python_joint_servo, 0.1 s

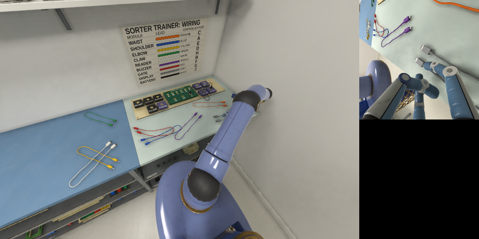R joints 59 59 -18 61 -138 -102 -150, 355 -390 44, 25 68 -69, -24 -65 -73, 28, tips 0 28 102, 17 10 146, -16 10 146. Torso joints 454. Base. Camera 9 117 654, 57 -28 -77, -44 -90 0
arm.servo_j([1.029, 1.034, -0.310, 1.059, -2.411, -1.786, -2.610])
arm.gripper.move(0.028)
arm.move_thumb(0.000, 0.028, 0.102)
arm.move_index(0.017, 0.010, 0.146)
arm.move_middle(-0.016, 0.010, 0.146)
torso.move(0.454)
base.move(0.000, 0.000, 0.000)

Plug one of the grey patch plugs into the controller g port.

arm.servo_j([0.980, 0.984, -0.312, 1.191, -2.418, -1.703, -2.642])
arm.move_middle(-0.017, 0.009, 0.146)
